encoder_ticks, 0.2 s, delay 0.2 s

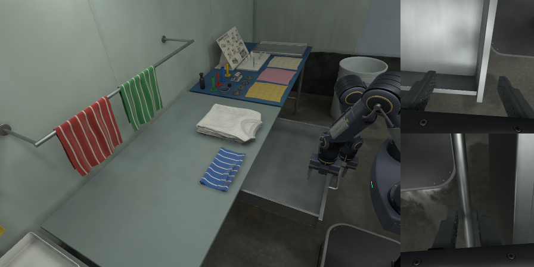R joints -32 78 -28 130 -26 -21 -42, 277 -142 754, 2 0 -100, 100 0 2, 24. L joints -23 42 -4 122 -37 28 -36, 361 90 912, 1 0 -100, -100 0 -1, 80. Torso joints 593. Base. Camera 388 917 1772, 44 -65 -61, -87 -49 -11
1683,2935,1726,3528,1753,1811,1567,24,1790,2524,1999,3431,1628,2367,1634,80,593,0,0,2048

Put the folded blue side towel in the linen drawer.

1685,2798,1735,3569,1706,1909,1565,24,1793,2527,2000,3423,1632,2371,1633,80,593,0,0,2048
